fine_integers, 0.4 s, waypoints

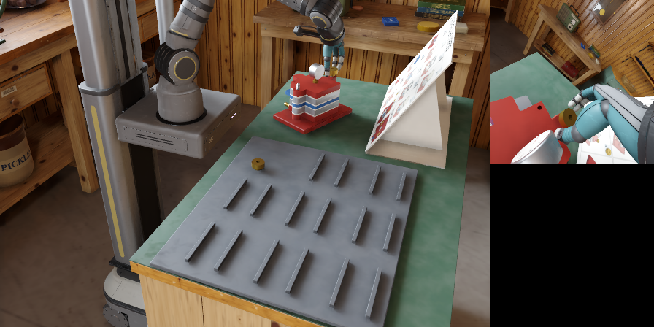R 458 173 127, 0 0 -100, 17 99 0, 45, tips 13 10 105, 17 68 105, 3 68 105. Base. Camera 728 -1112 657, -32 77 -55, 92 38 -1
45760,17275,12661,2634,31281,-70,4518,1306,1020,10466,1746,6764,10523,337,6832,10499,0,0,0

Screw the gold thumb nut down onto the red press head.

45825,17030,12574,-8131,30341,13,4567,1310,1094,10465,1744,6794,10520,362,6899,10526,2,4,1
